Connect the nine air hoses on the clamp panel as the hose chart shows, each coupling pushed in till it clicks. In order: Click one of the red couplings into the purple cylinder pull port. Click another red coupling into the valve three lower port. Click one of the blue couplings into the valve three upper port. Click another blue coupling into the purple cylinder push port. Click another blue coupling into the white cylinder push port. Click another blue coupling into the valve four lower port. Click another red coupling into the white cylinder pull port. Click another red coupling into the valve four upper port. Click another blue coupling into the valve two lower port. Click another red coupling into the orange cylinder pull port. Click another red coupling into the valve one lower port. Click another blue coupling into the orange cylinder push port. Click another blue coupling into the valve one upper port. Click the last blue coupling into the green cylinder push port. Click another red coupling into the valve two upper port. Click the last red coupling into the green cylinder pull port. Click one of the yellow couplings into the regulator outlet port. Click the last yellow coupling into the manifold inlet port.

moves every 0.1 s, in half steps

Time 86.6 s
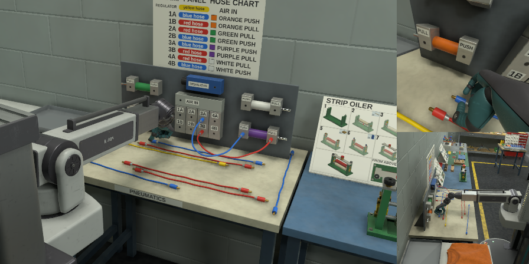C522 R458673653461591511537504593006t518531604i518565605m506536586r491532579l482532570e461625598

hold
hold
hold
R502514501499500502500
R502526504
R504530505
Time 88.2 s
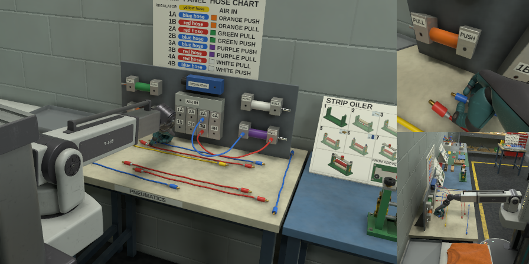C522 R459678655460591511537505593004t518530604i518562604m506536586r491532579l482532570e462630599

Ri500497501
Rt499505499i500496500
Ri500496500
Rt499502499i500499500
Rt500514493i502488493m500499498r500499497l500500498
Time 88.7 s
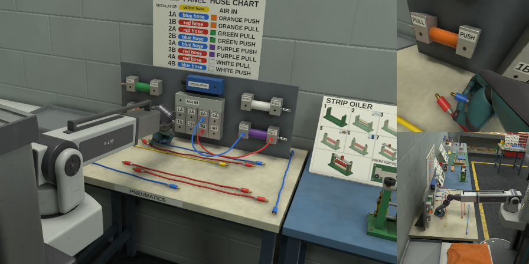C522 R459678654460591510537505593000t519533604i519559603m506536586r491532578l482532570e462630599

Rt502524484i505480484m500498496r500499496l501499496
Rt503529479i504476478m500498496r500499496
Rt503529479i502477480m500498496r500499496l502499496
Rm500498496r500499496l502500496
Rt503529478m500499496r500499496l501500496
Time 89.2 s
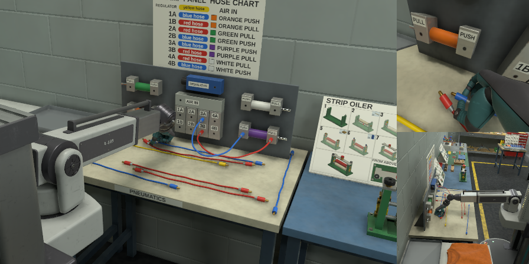C522 R459678654460591510537505593000t519535605i520556602m506533581r492530573l484531564e462630599

Rt503529477m500499496r500499496l501499496
Ri506477480m500499496r500499496l500499496
Ri506477479m501499496r500499496
Rm501499496r500499496l500500498
Rt503529476m500500496r500500496
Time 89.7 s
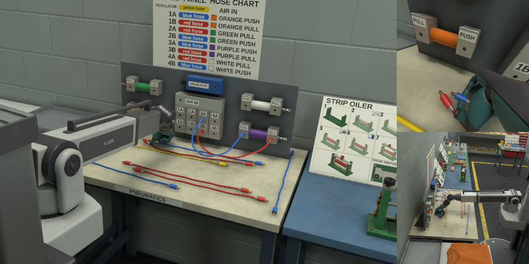C522 R459678654460591511537505593000t519535605i519557602m507532574r492528568l483530558e462630599

R495496496500502500500
R485474489m500500497r500500497l500501499
R472442484500506500500m500500497r500500497
R458416482500510500500t504526479i505479484r500500496l500501499
R450404484498514499500t504522483i504483488m500500498l500500499
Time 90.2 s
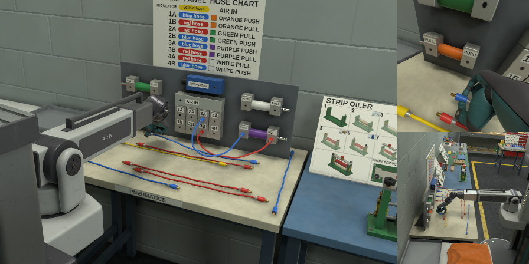C522 R452665651461591513542505591000t516535607i519557602m507532569r492529564l483531556e455621595

R443398486498516499500t504523481i504481486m500500499
R441396489500516500500t505526478i505479483l501500501
R443396491500518500500t505528475i505477480m500500501
R443394491497518500500t506529473i506476479
R443396493497518500500
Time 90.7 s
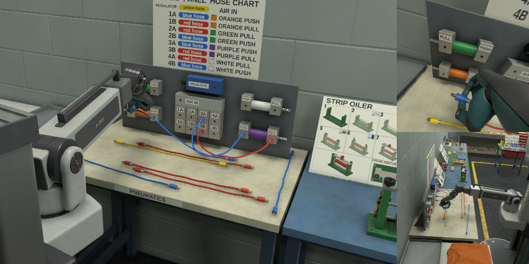C522 R438640648464592517555506584000t516535606i520556602m507532569r492528563l483531555e437598590

R445396495498520499500
R447394494500522500500
R452394495499522502500
R455392494497522500500
R463390493497524500500
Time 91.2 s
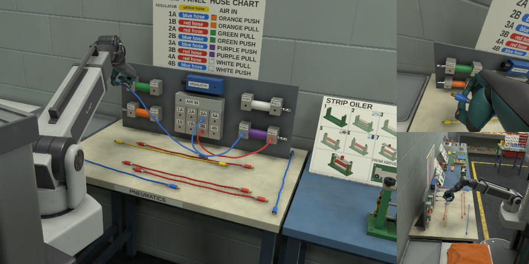C522 R423610646469592524572506569000t517535606i519557602m507532570r492528563l483531555e421575589

R471386492498526499500
R494388491498530499500
R519390487497534500500
R558408485497536500500
R593434481497534500500
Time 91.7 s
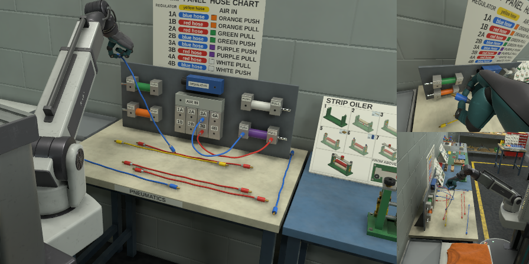C522 R428583643477592531589507546000t517535606i519557602m507532570r492528563l483531555e414551590

R618466480497532500500
R627490478498528499500
R630510478498526499500
R630524478498524499500
R630532478498524499500
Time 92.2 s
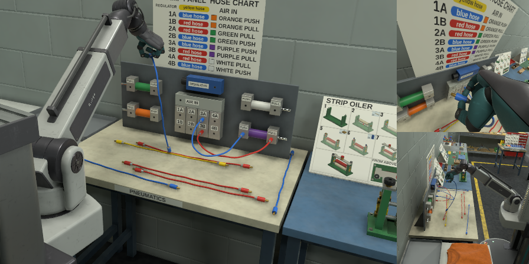C522 R460583637485593534597507523000t517535606i519557602m507532570r492528563l483531555e434548589

R626538475498522499500
R625544474498522499500
R622548475498522499500
R620554474498524499500
R617556471500524500500
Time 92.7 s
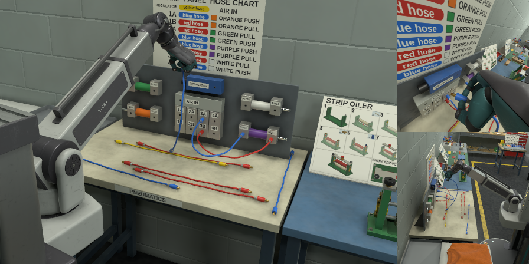C522 R491594630492593536600508503000t517535606i519557602m507532570r492528563l483531555e456557588

R614558472500522500500
R616562473498522499500
R616564473498524499500
R613564473500524500500
R611566476500524500500
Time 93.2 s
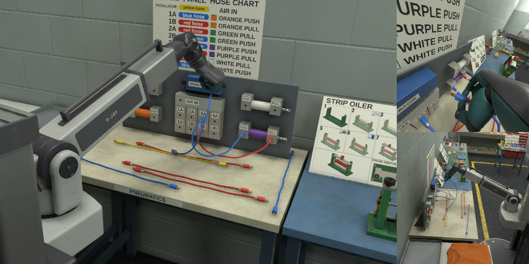C522 R519609624498593538598509483000t517535606i519557602m507532570r492528563l483531555e477569586

R613568480498524499500
R608568487498522499500
R601566494500520500500
R581554507500516500500
R560540519500512500500
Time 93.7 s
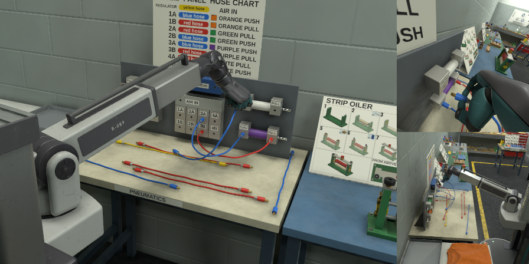C522 R544624623504593537594509466000t517535606i519557602m507532570r492528563l483531555e497582590

R533522519
R516512509t505529474
Rt504527477i505478481
Rt503523482i504481486m500500499l501500500
R500500500t503519485i504484489r500500498l500500499
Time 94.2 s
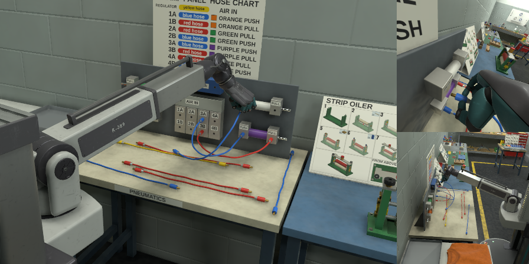C522 R547627624505593537593509465000t516535607i520557602m507532569r492528563l483531555e501585593

Rt502515488i502487492
Rr500500499l500500501
hold
hold
hold
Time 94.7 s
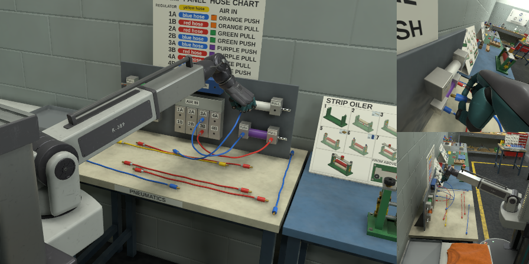C522 R546627624505593537593509465000t515535606i520557603m507532569r492528563l483531555e501585593

hold
hold
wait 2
R506498505504506498500
R510496510507510497500t504515489m500500501l501500502
R509498511
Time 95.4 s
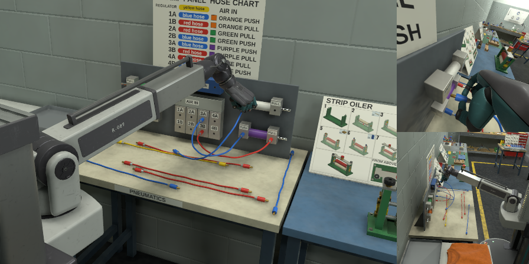C522 R547626625507592539592509463000t515535606i520557603m507532569r492528563l483531555e501585594

R506500509503502500500
R503500507
R503500507
R501500508
R500502510
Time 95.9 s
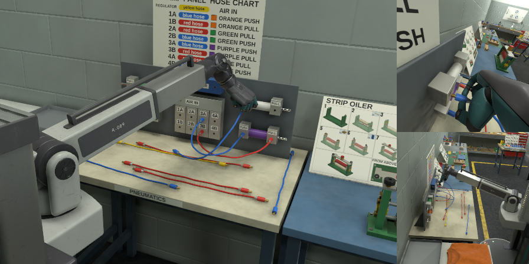C522 R548626627508591540592509461000t516535606i520557603m507532570r492528563l483531556e502585596

R499502512t504517488i502486491
R501502513t504520485i503483488
R502502514t505523483i504481486
R504502515t505525480i505480483
Rt506527477i506478481
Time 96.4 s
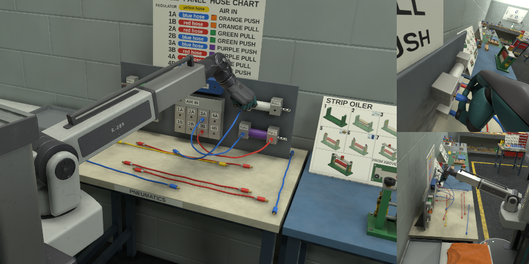C522 R548626629508591541592509461000t515535606i519557602m507532570r492528563l483531556e502585597

Rt506529475i506476479
R500504510t507529475
hold
R502504511
R502504514
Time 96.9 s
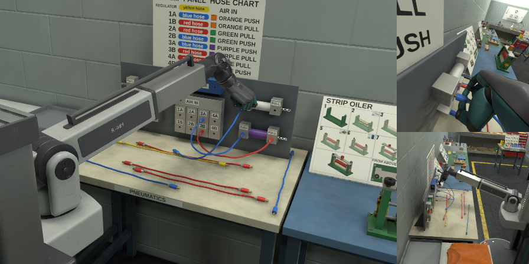C522 R548626629508591541591509461000t516535606i519557602m507532570r492528563l483531556e502585597

R502506518
R502506521
R502504524
R502504524
R499504522
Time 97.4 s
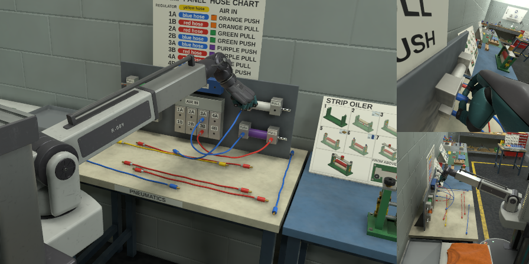C522 R549626630509591541591509460000t515536606i519557602m507532570r492528563l483531556e502585599

hold
hold
R501504513
R500504507
R499504502
R497504498
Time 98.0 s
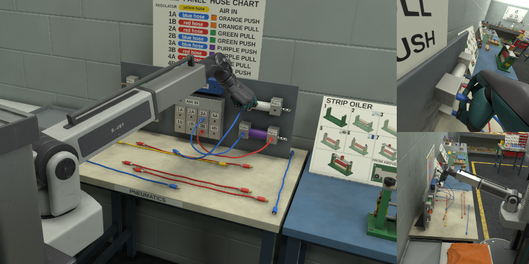C522 R549626630509591541591509461000t515536606i519557602m507532570r492528563l483531556e502585599

R497504498
hold
hold
R499502502t503517489i503486491r499500500l500500501
R500502503t499500500i500501500r500500501l500500501
Rt500499500r500500499l501500500
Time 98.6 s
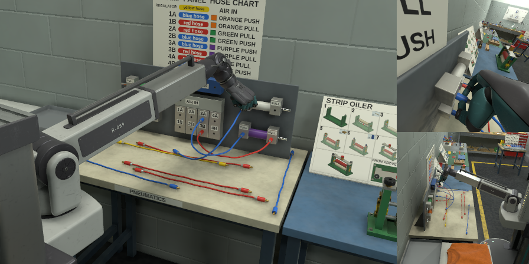C522 R548626630508591541592509461000t516535607i519559602m507532570r492528564l483531556e502585598

Rr500500499l501500500
Rt501499499i500499500r500500499
R500500500i500501500
R493484493500498500500t500495500i499504501m500500501r500500501l500500501
R482466484500494500500t501494499i499507502m500501508r499501505l499500505
R453462483502482501500t501496499i499506502m500502509r499501506l500499508
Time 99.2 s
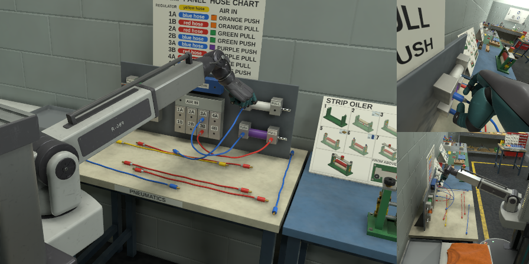C522 R546622628507591541593509464005t517529606i518565604m507532574r492529567l482531559e500582596

R423472487503470502500t501500498i499502501m499502509r499503507l500501507
R400494495503464502500m499503509r500502507l500500506
R393514501502460504500m499502507r500501507l500502507
R390534505502460504500
R393546504502462501500m500501503l500501503
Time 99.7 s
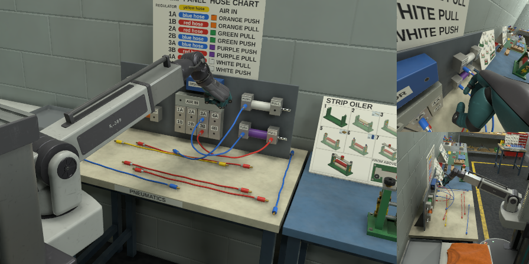C522 R519624627492590543599511496006t518530604i518566605m506535585r492531578l482532569e483583585

R396556504500462500500l500500502
R399564503500464500500l500500502
R403572504500464500500
R406574504501464498500
R414578502501462498500
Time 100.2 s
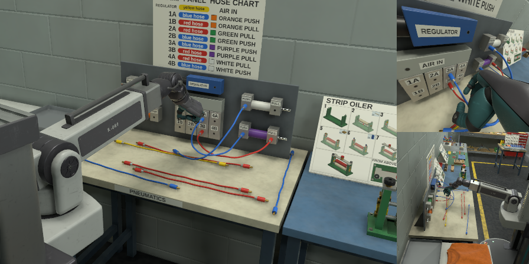C522 R495640628482590539596509525006t518530604i518566605m506536587r492531578l482532570e465598577

R423582501500460497500
R439584503500456497500
R460586503500454497500
R496584502501456498500
R522580501501462498500
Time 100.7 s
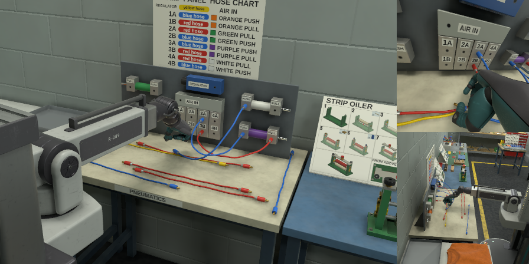C522 R481663628471591529578506562006t518530604i518566605m506536587r492531578l482532570e462615572

R527570500501474498500
R519556501
R510532500500496500500
hold
R503502500l500501501
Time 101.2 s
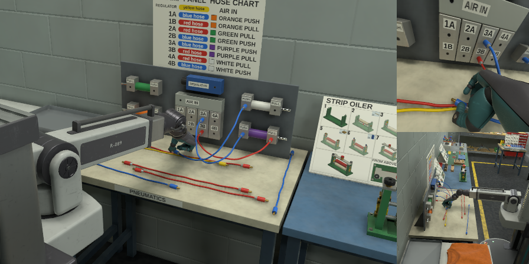C522 R485672628469591526572505569006t518530604i518566605m506536587r492531578l482532570e468625572

hold
hold
hold
R501508496500496500500
R499516492498494499500
R499520492498494499500
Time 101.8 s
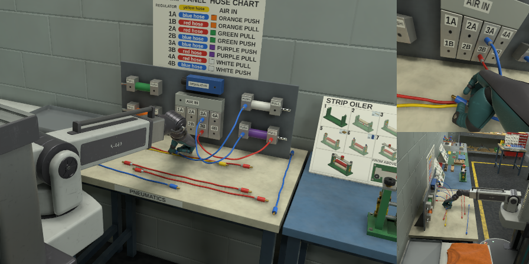C522 R484675627469592525571505570006t518530604i518566605m506536587r492531578l482533571e469626572

R501520496
R502516497l501500501
R501510498
Rl501500500
hold
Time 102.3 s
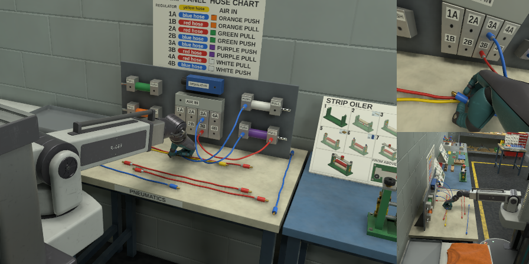C522 R484677626469592525570505571006t518530604i518566605m506536586r492531578l482532571e469629571

hold
Rt500502500i500498500
Rt500505500i501496500
Ri501496500
Rt500501500i501495500
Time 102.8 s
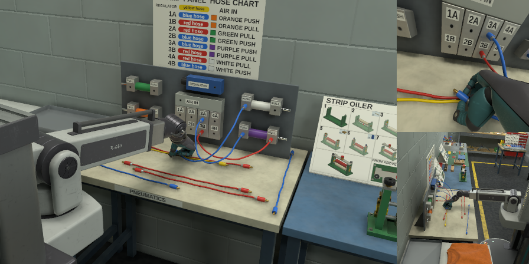C522 R484677626469592525570505571001t518533604i519562605m506536586r492531578l482532571e469628571

Rt500497500i500495499
Rt500500499i500498499
Rt501513493i502489493m500499497r500500497l500500498
Rt503525485i505480483m500498496r500499496l501499496
Rt504528481i506477479m500498496r500499496
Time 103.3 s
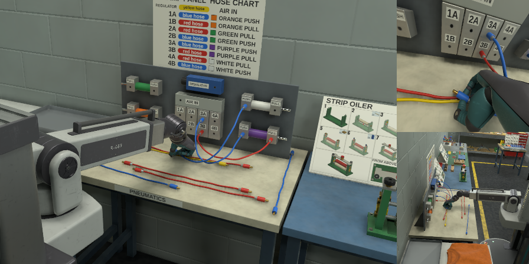C522 R484677626469592525570505571000t518535602i519557603m506535583r492530576l482532568e469629571

Rt504527482i506477479m500498496r500499496l502499496
Rm500499496r500499496l502500496
Rm500499496r500499496l501500496
Rt504523483i505482484m501499496r500499496l501499496
Rt503521485i504483486m501499496r500499496l500499496
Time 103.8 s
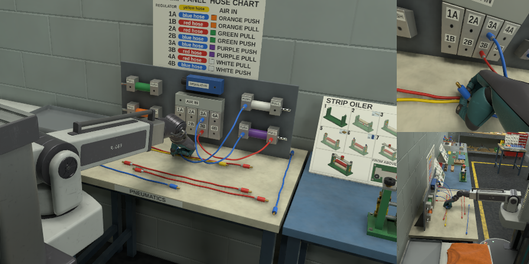C522 R484677626469592525570505571000t519543601i520551600m507533574r492529571l483531562e469628571

Rt502517488i503485488m500499496r500499496l501500496
Rt502514490i503488490m500500496r500499496l501500496
Rt501512492i502489492r500500496l500500497
Rt501511493i502490493m500501500r500500498l500500499
Rt501503499i501498498m500500505r499500503l500501505
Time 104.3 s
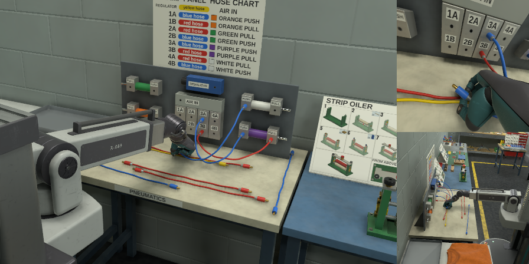C522 R484677626469592525570505571000t517543603i520552602m507532570r492528566l483530557e469628571

Rt500492502i498509502m499502512r499501506l499501511
Rt500488502i498514503m499501513r499503511l499502512
Rt500486503m499503513r500503506
R502502501t499487503m500503507r500502504l500501505
Rt499490501
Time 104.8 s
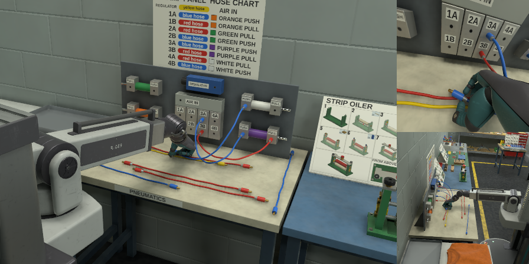C522 R484677626469592525570505571006t518530604i518566605m506535586r492531578l482532569e469628571

Ri499500500m500501501
hold
Rt500498500
Rt500499500
Rt499500500
